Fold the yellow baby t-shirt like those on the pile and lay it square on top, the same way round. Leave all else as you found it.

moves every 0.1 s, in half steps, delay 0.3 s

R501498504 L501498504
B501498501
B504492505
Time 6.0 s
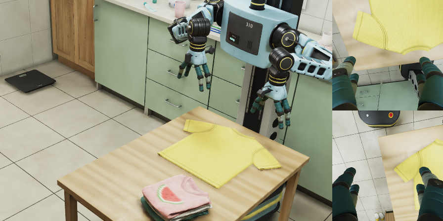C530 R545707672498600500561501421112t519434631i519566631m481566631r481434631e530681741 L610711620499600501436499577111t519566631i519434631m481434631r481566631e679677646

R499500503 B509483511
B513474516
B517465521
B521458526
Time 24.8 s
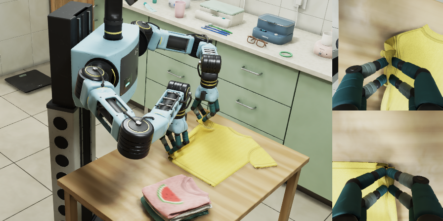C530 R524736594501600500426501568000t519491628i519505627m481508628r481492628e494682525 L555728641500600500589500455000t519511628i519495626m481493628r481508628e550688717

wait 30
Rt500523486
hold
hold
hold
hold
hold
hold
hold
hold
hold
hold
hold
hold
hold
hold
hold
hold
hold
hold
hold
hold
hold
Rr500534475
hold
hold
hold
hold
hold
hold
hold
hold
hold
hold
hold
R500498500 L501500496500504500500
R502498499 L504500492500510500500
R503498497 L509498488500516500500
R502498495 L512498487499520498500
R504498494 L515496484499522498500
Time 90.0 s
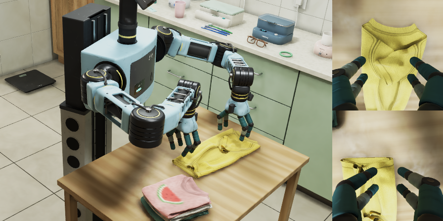C530 R532732589501600500433501574036t519474631i519526631m481526631r481474631e498670522 L581729620501600499576499435079t519548631i519453631m481452631r481548631e573688696

R539500496501488497500 L525498516500488500500 B487509475
R539498496502488499500 L525498516500488500500 B487509475
R539498496500488500500 L525498516500488500500 B487509475
R539498496500488500500 L525500516500488500500 B487510475
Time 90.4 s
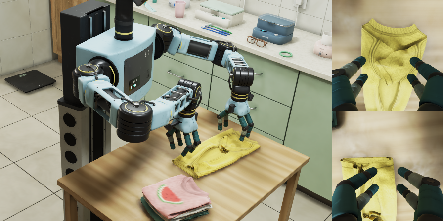C530 R532732589501600500433501574036t519474631i519526631m481526631r481474631e489669527 L581729620500600499576499434079t519548631i519453631m481452631r481548631e573687696

R539500496499488498500 L525500516500488500500 B488510476
R537500497499488498500 L525500516499488498500 B488509477
R537500497499490498500 L524500514499490498500 B489508477
R535498496499490498500 L522498513501490497500 B489508478
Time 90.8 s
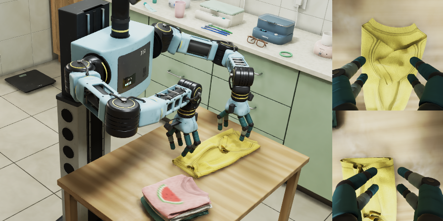C530 R532732589501600500433500574036t519474631i519526631m481526631r481474631e482670533 L581729621500600499576500435079t519548631i519453631m481452631r481548631e574686697

R531498497499490498500 L519498512502490499500 B490507480
R529498498499492498500 L519498512500490500500 B490507482
R525498497499492498500 L517498511500492500500 B491506484
R522498496500494500500 L514498510500494500500 B492505485
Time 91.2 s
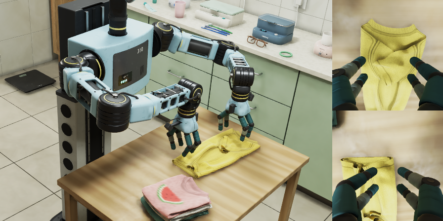C530 R532732589501600500433501574036t519474631i519526631m481526631r481474631e476670540 L582729620501600499575499434079t519548631i519453631m481452631r481548631e575686696

R518500498500494500500 L512498509500494500500 B494504488
R515500499 L508498505 B495504490
R512500498501496497500 L508500505500496500500 B496503492
R508498499 B497502494
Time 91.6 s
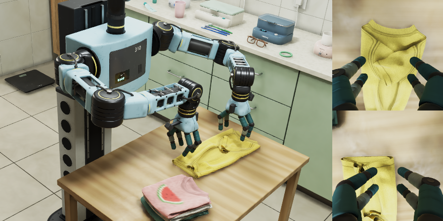C530 R532732589501600500433501574036t519474631i519526631m481526631r481474631e472670544 L582729621500600499576499435079t519548631i519453631m481452631r481548631e575686697

R504498499499498498500
L498498501
hold
R498500501
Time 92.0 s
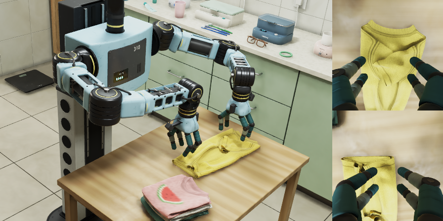C530 R533732589502600500433501574036t519474631i519526631m481526631r481474631e470670546 L582729621500600499576499435079t519548631i519453631m481452631r481548631e575686697

hold
hold
R500498500500506500500
R501498497500510500500 L500500500
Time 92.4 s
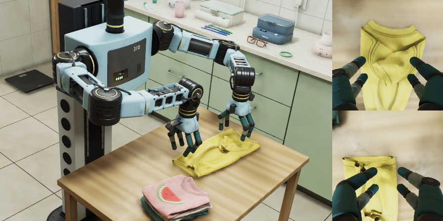C530 R533732589502600500433501574036t519474631i519526631m481526631r481474631e471670546 L582729621500600499576499435079t519548631i519453631m481452631r481548631e575685697

R505498496500516500500
R505500496500520500500
R507500495500524500500 L498498501
R506500493500526500500t500499500i500501500m500501500r500499500
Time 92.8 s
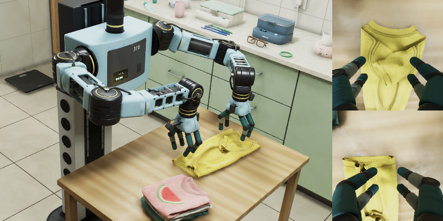C530 R533732589502600500435501576036t519474631i519526631m481526631r481474631e471670546 L582729621500600499576499435079t519548631i519453631m481452631r481548631e575685697

R507500491500528500500
R507500489499532498500
R509500490499534498500i500501500m500501500r500499500 L498498501500502500500
R511498490499536498500t500499500i500501500 L501498502i500499500m500499500r500501500
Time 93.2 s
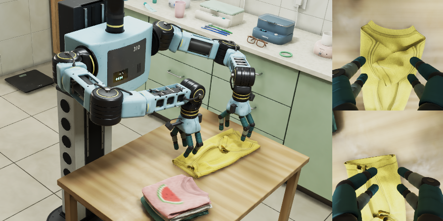C530 R535732588501600499446501584036t519474631i519526631m481526631r481474631e472671547 L582729621500600499576499435079t519548631i519453631m481452631r481548631e575685697

R512498491500538500500 L503500501
R510498492500540500500i500501500m500501500r500499500 L503500503500502500500
R509498490500544500500 L503502501
R509498490500544500500t500499500i500501500m500501500r500499500e505494502 L503500501500504500500t500501500i500499500m500499500r500501500
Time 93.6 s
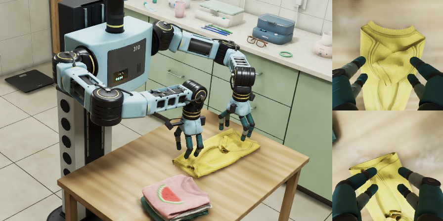C530 R537732586502600499464502593038t519473631i519527631m481527631r481473631e472671547 L583729621500600499575500434079t519548631i519452631m481452631r481548631e575685697

R509498490500546500500 L504500501
R509498490499546498500i500501500m500501500r500499500 L504500501499504498500t500501500i500499500
R507498491499548498500 L503502503
R505498492499548498500t500499500i500501500m500501500r500499500 L503502503499504498500t500501500i500499500m500499500r500501500
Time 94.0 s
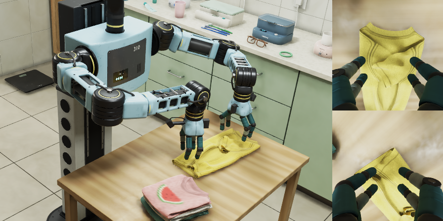C530 R539732585501600499489501599040t519472631i519528631m481528631r481472631e473671548 L584729621500600499574500433080t519548631i519452631m481452631r481549631e575685697

R506500493500548500500i500501500m500501500r500499500 L503502503
R506500493500548500500i500501500m500501500r500499500 L503502503500504500500i500499500m500499500
R506500493502548499500i500501500m500501500r500499500 L503502503
R504500494502548499500t500499500i500501500m500501500r500499500 L503504501500504500500t500501500i500499500m500499500r500501500
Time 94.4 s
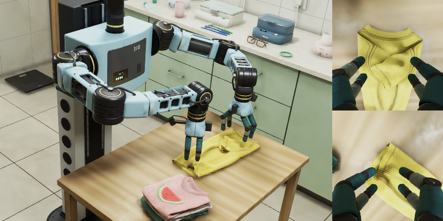C530 R541732583501600498517502598041t519471631i519528631m481528631r481472631e473671548 L585730621501600499573499431082t519549631i519451631m481451631r481549631e575685697

R501500497500546500500i500501500r500499500 L503504501
R501500497500546500500t500499500i500501500m500501500r500499500e503494501 L500504500500504500500
R500500500499544498500i500501500r500499500 L501502502
R500500500499542498500 L501504502500504500500
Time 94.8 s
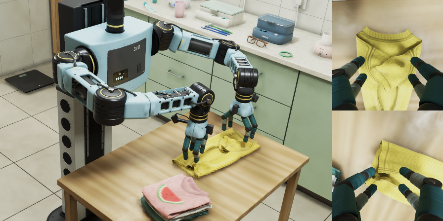C530 R542732583500600499544501590043t519470631i519529631m481529631r481471631e474672548 L585731621500600499571499430083t519550631i519450631m481450631r481550631e575686698

R498502501500532500500 L501504502
R497504499500522500500 L501508502
R497506499500512500500 L501508502
R497508499500508500500 L501510502
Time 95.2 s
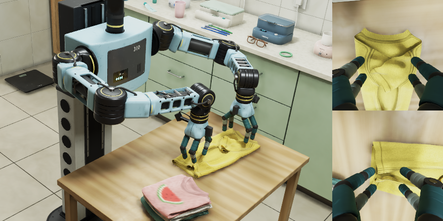C530 R543732583500600498566501575044t519470631i519530631m481530631r481470631e474671548 L586732622500600499570499429083t519550631i519450631m481450631r481550631e575686698

R498510501500506500500 L500510500
R498512501 L498512501
R498512501500504500500 L498512501
R498512501 L499510503
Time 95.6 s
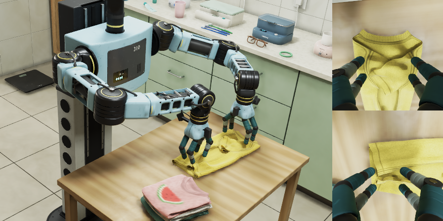C530 R543733582500600498572501570044t519470631i519530631m481530631r481470631e474672549 L586733622500600499570499428083t519550631i519450631m481450631r481550631e575686698

R499510503500504500500 L499508503
R499508503 L499506503
hold
hold
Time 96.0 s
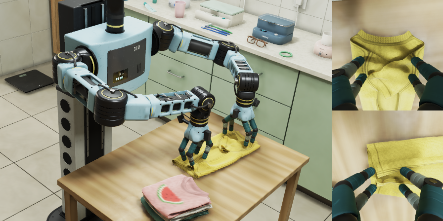C530 R543736583500600498574501568044t519470631i519530631m481530631r481470631e474673549 L587735622500600499570499428083t519550631i519450631m481450631r481550631e575687698

hold
R496502501 L496500499
R499504504
R500508506 L496504499
R503510508499500498500 L496506499
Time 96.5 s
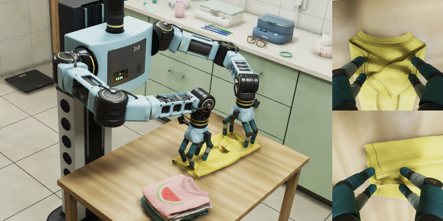C530 R543736583500600498574501567044t519470631i519530631m481530631r481470631e475673549 L587736622500600499570499428083t519550631i519450631m481450631r481550631e575687698

R502514506 L495508498501502497500
R502514506 L497508497
R502512506 L497506497
L497504497
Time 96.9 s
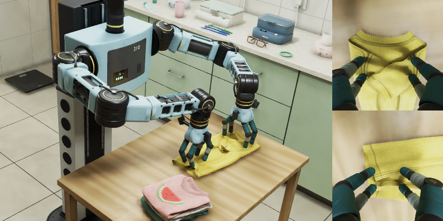C530 R543738584500600498574501567044t519470631i519530631m481530631r481470631e475674550 L586737622500600499570499428083t519550631i519450631m481450631r481550631e575688698

R499504504
hold
R498500501
hold
